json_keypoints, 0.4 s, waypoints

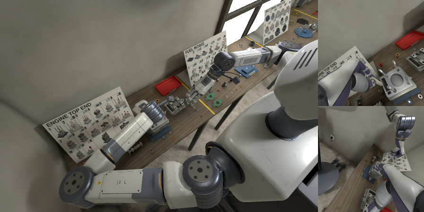R 357 -117 260, 0 0 -100, -2 100 0, 96, tips 14 -28 114, 21 121 115, 4 122 115, -13 123 112, -28 118 91. L 453 166 244, 0 -7 -100, -100 -1 0, 0, tips 15 -40 124, 16 -57 125, 6 -45 63, -10 -43 56, -22 -42 51. Base. Camera 88 344 950, 44 -31 -84, -58 -82 0
{"right": {"points": [356.6, -116.8, 380.0, 357.8, -174.9, 260.0, 355.8, -58.9, 259.9], "thumb": [14.3, -27.6, 113.8], "index": [21.4, 120.9, 114.5], "middle": [4.4, 121.8, 115.2], "ring": [-12.9, 122.5, 112.1], "little": [-28.4, 118.2, 91.3]}, "left": {"points": [452.7, 174.0, 363.4, 443.2, 165.4, 243.7, 463.2, 165.7, 243.8], "thumb": [15.0, -39.8, 124.1], "index": [16.2, -56.6, 125.1], "middle": [6.5, -45.0, 62.6], "ring": [-9.9, -42.9, 55.7], "little": [-22.1, -41.7, 51.0]}, "base": [0.0, 0.0, 0.000]}

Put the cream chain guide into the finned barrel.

{"right": {"points": [356.8, -116.7, 379.7, 357.9, -174.8, 259.8, 355.9, -58.8, 259.6], "thumb": [14.7, -27.7, 113.7], "index": [21.5, 120.7, 113.8], "middle": [4.4, 121.7, 115.2], "ring": [-13.0, 122.5, 112.1], "little": [-29.0, 118.3, 91.4]}, "left": {"points": [419.8, 165.1, 351.1, 409.8, 156.7, 231.3, 429.9, 156.8, 231.4], "thumb": [16.2, -50.2, 120.4], "index": [18.0, -45.7, 121.1], "middle": [6.4, -45.0, 62.6], "ring": [-10.0, -43.2, 55.6], "little": [-21.8, -41.7, 51.0]}, "base": [0.0, -0.1, 0.000]}
